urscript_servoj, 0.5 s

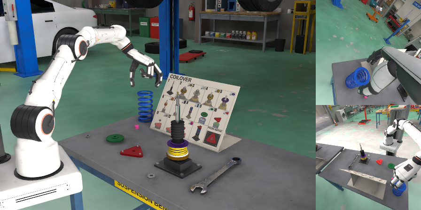R joints -42 46 49 -63 89 52, 705 418 925, 0 0 -100, 87 -50 0, 105, tips 21 3 177, 34 129 178, 9 130 178, -14 57 94, -30 55 84. Torso joints 380. Camera -114 -1214 1391, 46 83 -31, 87 -49 -2
servoj([-0.7315, 0.8109, 0.8487, -1.0911, 1.5612, 0.9075])
rq_move(58)
set_thumb([0.021, 0.003, 0.177])
set_index([0.034, 0.129, 0.178])
set_middle([0.009, 0.130, 0.178])
set_ring([-0.014, 0.057, 0.094])
set_little([-0.030, 0.055, 0.084])
set_torso([0.380])

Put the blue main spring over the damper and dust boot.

servoj([-0.7311, 0.8055, 0.8959, -1.0810, 1.5178, 0.9501])
set_thumb([0.021, 0.003, 0.176])
set_little([-0.029, 0.055, 0.084])
